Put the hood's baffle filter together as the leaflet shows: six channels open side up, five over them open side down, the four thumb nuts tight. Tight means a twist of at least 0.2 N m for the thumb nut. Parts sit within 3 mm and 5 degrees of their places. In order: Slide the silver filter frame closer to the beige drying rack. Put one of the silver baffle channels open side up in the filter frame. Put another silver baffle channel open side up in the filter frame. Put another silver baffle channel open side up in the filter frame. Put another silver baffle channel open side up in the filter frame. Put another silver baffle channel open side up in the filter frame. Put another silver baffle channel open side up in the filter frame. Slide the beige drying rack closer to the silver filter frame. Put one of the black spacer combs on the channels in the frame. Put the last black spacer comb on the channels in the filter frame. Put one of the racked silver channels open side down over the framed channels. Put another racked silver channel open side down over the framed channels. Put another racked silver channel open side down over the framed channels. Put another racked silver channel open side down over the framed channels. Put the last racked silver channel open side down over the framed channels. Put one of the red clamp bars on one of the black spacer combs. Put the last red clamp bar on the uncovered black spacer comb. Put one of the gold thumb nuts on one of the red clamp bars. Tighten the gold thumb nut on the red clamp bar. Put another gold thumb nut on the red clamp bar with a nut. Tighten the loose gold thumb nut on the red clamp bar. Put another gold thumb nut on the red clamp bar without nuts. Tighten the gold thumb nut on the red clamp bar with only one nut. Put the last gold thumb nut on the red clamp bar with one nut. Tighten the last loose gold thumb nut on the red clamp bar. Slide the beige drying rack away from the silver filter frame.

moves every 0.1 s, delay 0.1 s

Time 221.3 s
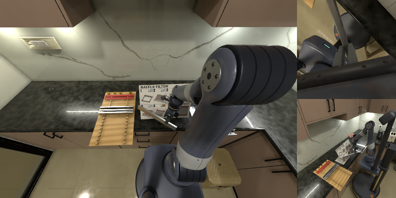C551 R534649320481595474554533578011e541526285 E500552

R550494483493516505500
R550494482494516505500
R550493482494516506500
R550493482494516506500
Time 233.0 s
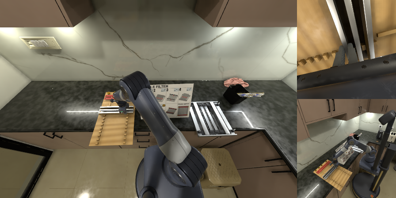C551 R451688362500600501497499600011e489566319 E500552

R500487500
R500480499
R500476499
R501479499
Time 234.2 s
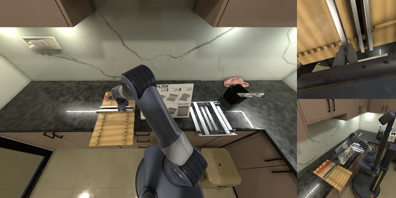C551 R453673358500600501497499600011e493555313 E500552

R534472466498505500500
R541475467498506500500
R546479472497507500500
R549481475497509500500
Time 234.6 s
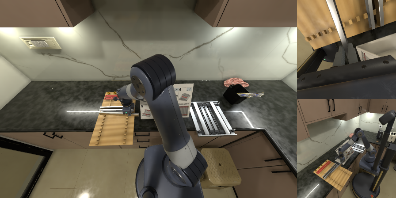C551 R466662344500600499504501600011e504541302 E500552

R551484478496510500500
R553486480496511500500
R554488482495512501500
R553490483495513501500
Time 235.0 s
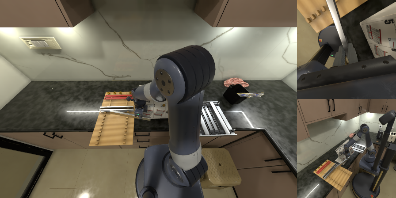C551 R491654333498600493520507598011e519531293 E500552

R554491484495514501500
R553491484495514501500
R552492486495514501500
R552493487495514502500
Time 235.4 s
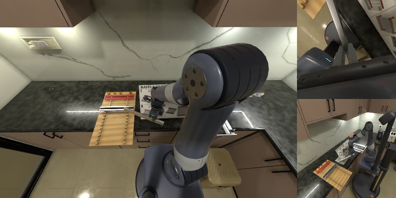C551 R514651326493599486540515590011e532527285 E500552

R552494486494514503500
R552494484494515503500
R551494483494515503500
R551493483494515503500
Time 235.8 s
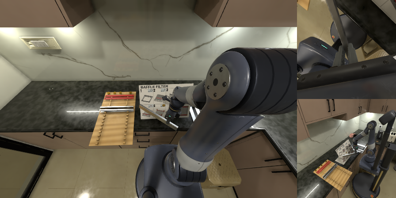C551 R533648321486597481556524580011e540525280 E500552

R552493482494515504500
R553493482495515505500
R553494481495515505500
R551495480494515505500
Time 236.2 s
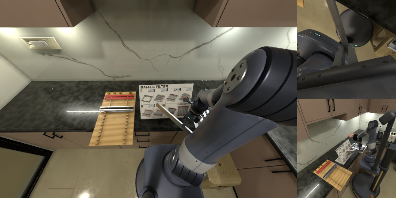C551 R558645312472594478571535560011e547525278 E500552

R550496481494515507500
R550497484495515508500
R551499486495515508500
R552501487495515508500
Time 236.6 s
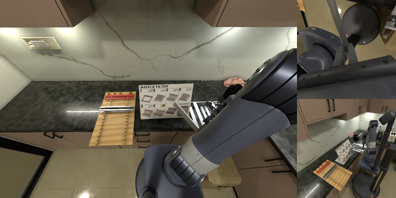C551 R579643305457588480579548540011e560527280 E500552

R553505491496515510500
R552510496496515511500
R549516506496514511500
R543522516498512511500
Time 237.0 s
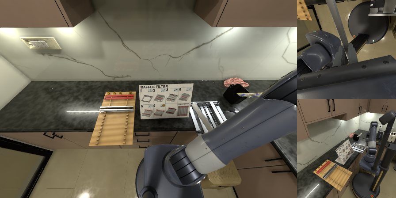C551 R601646302440579486577562518011e582537284 E500552

R537529525498510511500
R529533531499508510500
R521536534500506508500
R515536535500505507500
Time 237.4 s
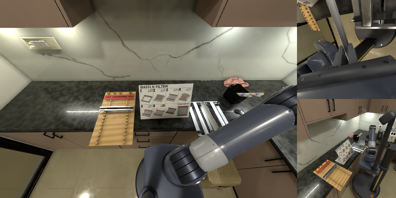C551 R615657311428569492568573507011e603557291 E500552

R511534538500504506500
R508531537500503505500
R505524529
R503516518501501502500
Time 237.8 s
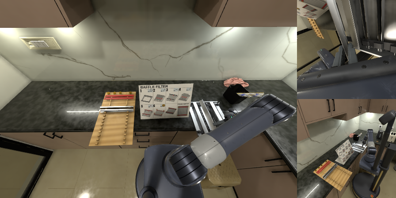C551 R621673328421561496561579502011e613578300 E500552

R501507509
hold
hold
hold
hold
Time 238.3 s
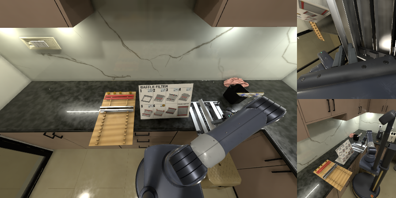C551 R622676332420560497560580502011e614584303 E500552

hold
R498500500
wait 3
R499505499
R500511499
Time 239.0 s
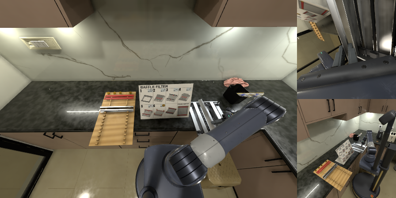C551 R622676332420560497560580502011e614584303 E500552

R501514500500500501500
R501514500
R500513500
R499511499
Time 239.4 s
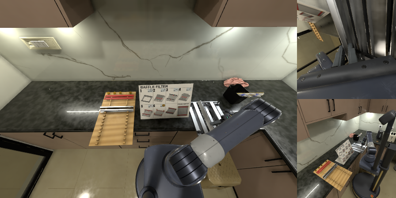C551 R622682332419559497559581502011e616589304 E500552

R499506499
hold
R500500500
hold
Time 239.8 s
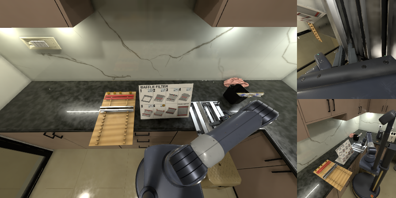C551 R622685332419559497559581502011e617592304 E500552

R500499500500500499515
R500499500500500500510
hold
hold
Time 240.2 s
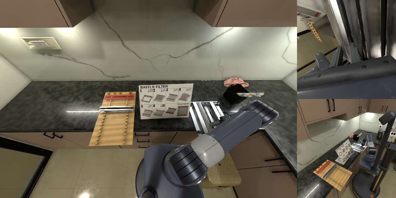C551 R622685332419559497559581503021e616592304 E500552

R500500499
R503502499
R506504499500500499500
R508499499499500497500
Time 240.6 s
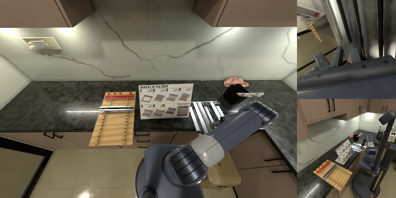C551 R623686332419559497559581503021e617593304 E500552

R508492499499499495500
R507482497498498491500
R505476495497497487500
R503478496498497488500
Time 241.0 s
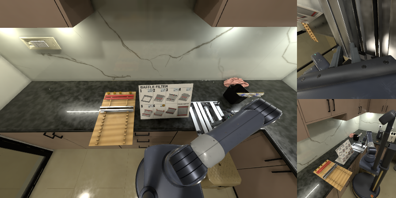C551 R627681331426567494567574502021e615588304 E500552

R501486497499497492500
R501493498
hold
hold
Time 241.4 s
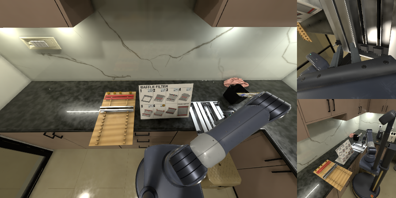C551 R628676330433574491574567503021e611577303 E500552

hold
R489498500500498498503
R477496501501496496500
R463493502501493495495
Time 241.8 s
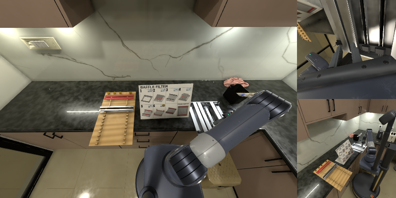C551 R625676330435575489575566505024e610576304 E500552

R453492501501490493500
R448493501502489492500
R449495500503490492500
R449496501503490492500
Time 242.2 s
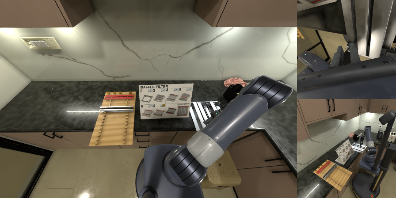C551 R605673331445582483580557518019e598561307 E500552

R450495501503490492500
R450495501503490492500
R451496501504490492500
R449497503505489492500
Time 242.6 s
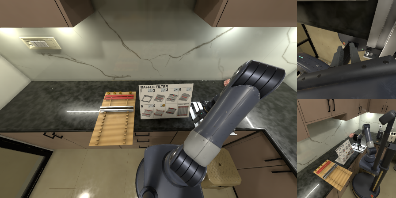C551 R586672331458588480583547531019e581549309 E500552

R449497504505490493500
R449498505505490493500
R450499505505490493500
R449499506506490493500
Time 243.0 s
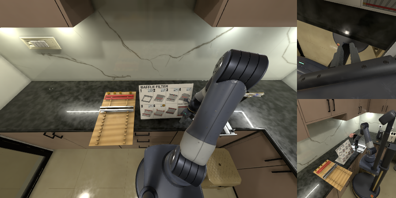C551 R560671333474595481581532549019e563541310 E500552

R450499506506490493500
R449499506506490494500
R449499506506490495500
R450498506505489496500
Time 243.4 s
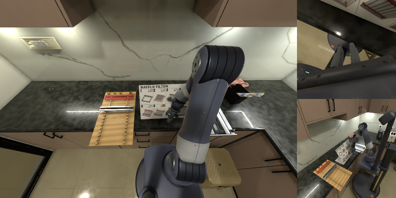C551 R541671336485598486576520562019e545537309 E500552

R450496505505489496500
R450496504505489497500
R448496504504488498500
R448496504504488498500
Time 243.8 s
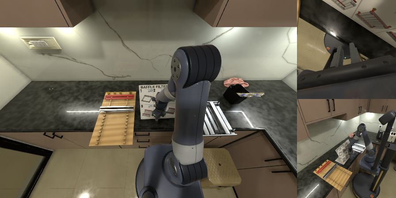C551 R516670338495600492564509577019e530535306 E500552

R447497504504487498500
R447498507503486499500
R447500510502486500500
R448502513502485500500
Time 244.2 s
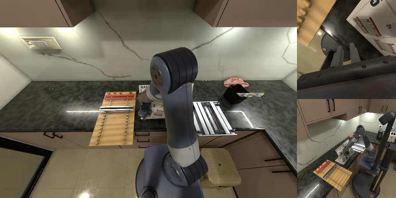C551 R495669340499600497549503587019e517537304 E500552

R450504516502485500500
R453506522501485500500
R456509527501485500500
R459512531501485501500
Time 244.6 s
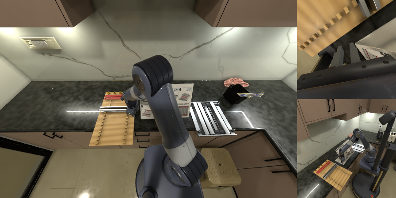C551 R473670347501600499528501596019e504544308 E500552

R462513533501485501500
R466514535501486501500
R471514533501488501500
R481510525500492501500
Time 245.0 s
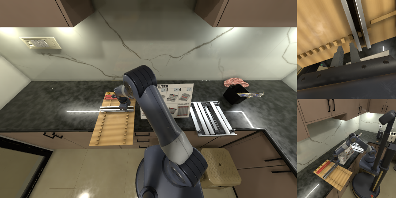C551 R454677363500600500504500600019e494557316 E500552

R490506516500495500500
R497502507501497500500
hold
hold
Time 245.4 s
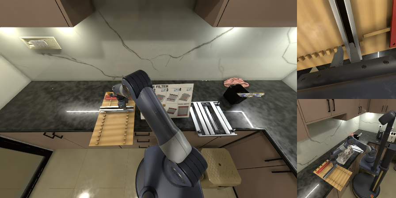C551 R450680369501600500497500600019e491565320 E500552

hold
hold
R502499499
R503499499
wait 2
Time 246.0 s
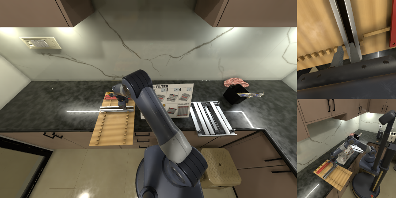C551 R450680369500600500497500600019e491565320 E500552

hold
R501508499
R502517499
R501518500
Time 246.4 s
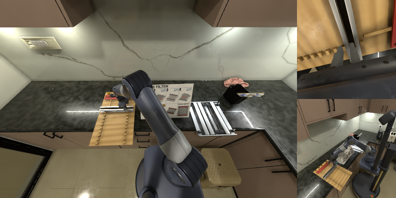C551 R450682369500600500497500600019e491566321 E500552

R501513500
R501506500
R501501500
hold
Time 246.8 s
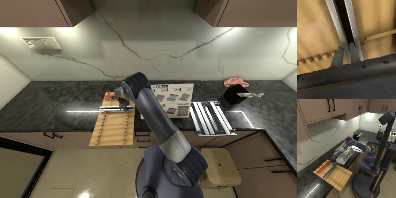C551 R451687369500600500497500600019e489569322 E500552

R501499499500500500481
hold
hold
hold
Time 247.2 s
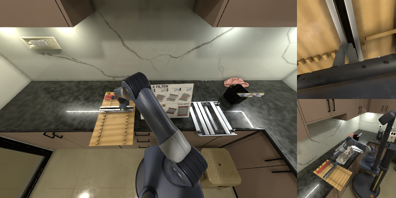C551 R451687369501600500497500600012e489569322 E500552

R501498499
R501493499
R501486499
R501478499
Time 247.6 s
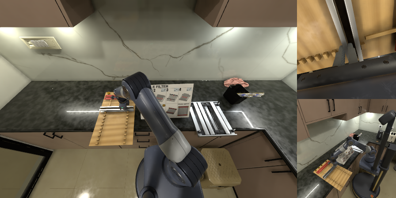C551 R451686369501600500497500600011e489569322 E500552

R501475499
R501479499
R501487499
R501493499
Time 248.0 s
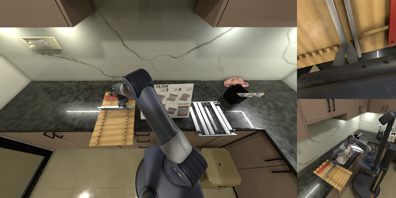C551 R451677369501600500497500600011e492563320 E500552

R501497499500500501500
hold
hold
R502489495501502500500
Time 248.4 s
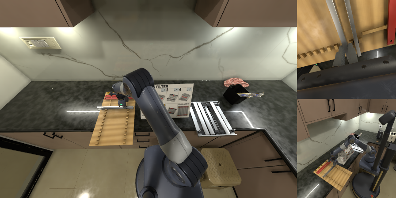C551 R451676369500600500497500600011e492562319 E500552

R504477491502504500500
R508463487504506500500
R513455483505508500500
R518452482506509500500
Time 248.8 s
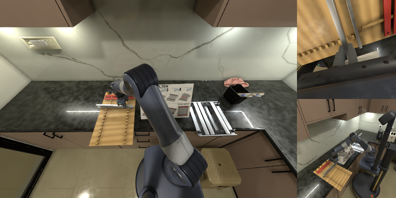C551 R453664365500600505504495600011e495555314 E500552

R523455483505509499500
R527455484505510499500
R530456484506511499500
R534459486506511499500
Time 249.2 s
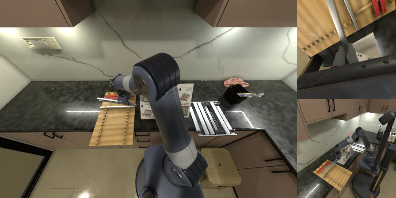C551 R462647359502599512517488598011e506539300 E500552

R538461488506511498500
R542464490506511497500
R546467492506511497500
R550470492506512497500
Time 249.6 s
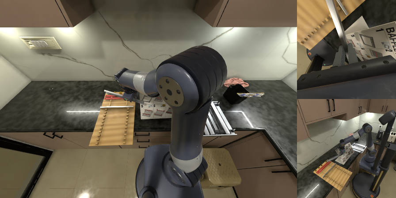C551 R480628353508597522534477591011e520529286 E500552

R551473493506512497500
R552476494506512497500
R554478495507512496500
R555481496506512495500
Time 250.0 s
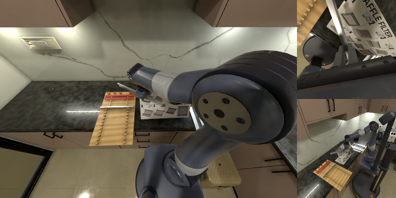C551 R502617350516594529548467581011e533524272 E500552

R555484497506513495500
R556485498506513495500
R557486497506513495500
R558489497505513494500
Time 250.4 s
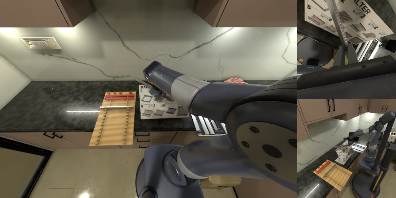C551 R526610349528590533560457567011e540523260 E500552

R557492497505514493500
R558493498506514493500
R559495498506514493500
R559497498505515492500
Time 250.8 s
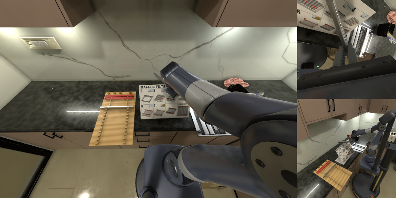C551 R550607348543584533568446550011e542524253 E500552

R558499498504516491500
R557501499504516491500
R558503499504516491500
R558507498503516491500
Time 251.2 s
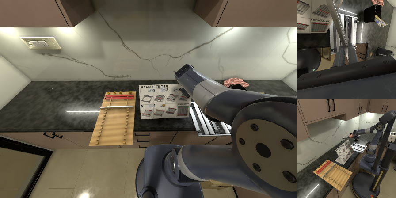C551 R575607347559576526570435530011e540523256 E500552

R556511497503515491500
R552517495502513492500
R549523493501512493500
R546529493501510494500
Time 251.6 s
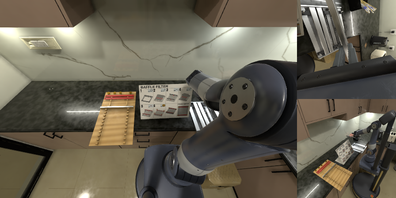C551 R596612345571569516567427514011e541523268 E500552

R542534494501507495500
R539539492500505496500
R535543491500504497500
R532545490500503498500
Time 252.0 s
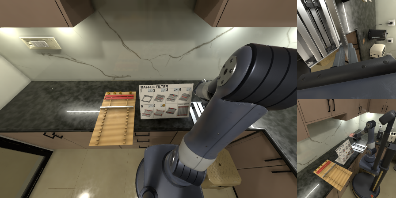C551 R616628341578562507562422505011e548527285 E500552

R530546491500503498500
R528548491
R527548492500501499500
R527548492
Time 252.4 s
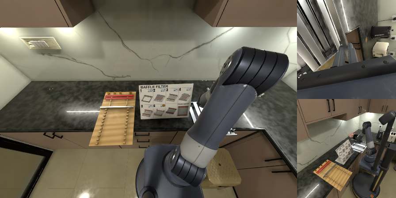C551 R629649337580560504560420503011e562535301 E500552

R526547492
R523545492
R520543492500501500500
R514531494
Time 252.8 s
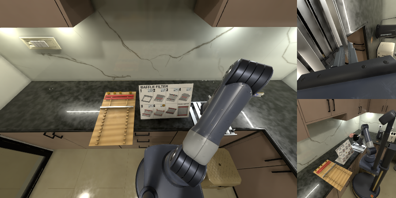C551 R640669334580560503560420503011e578550313 E500552

R509520495
R504509497
hold
hold
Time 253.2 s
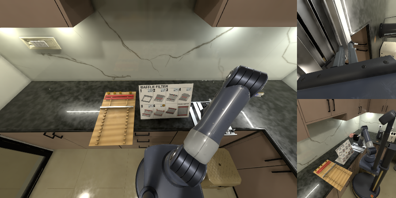C551 R643676333580560502560420502011e585558317 E500552

hold
hold
R499499500501500500500
hold
hold
R499500499
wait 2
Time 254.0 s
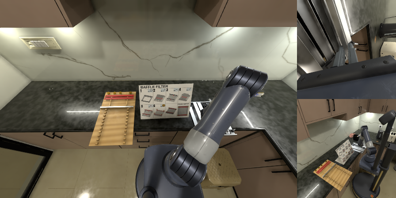C551 R643676333580560503560420502011e585558317 E500552

R499505500500500499500
R499511500
R499514500500500498500
R499515499
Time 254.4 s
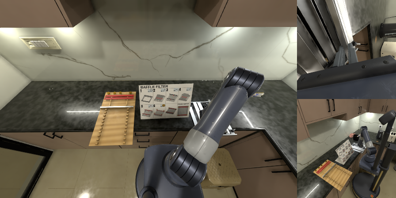C551 R643680333580559503559420502011e586561319 E500552

R499514499
R499511499
R499506499
hold
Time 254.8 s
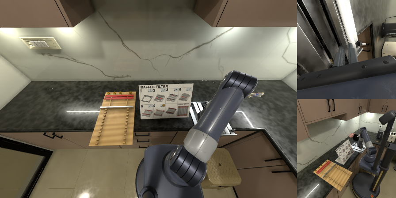C551 R642685333581558503558419502011e588567322 E500552

hold
R500499499500500500514
R500499499500500500510
hold
hold
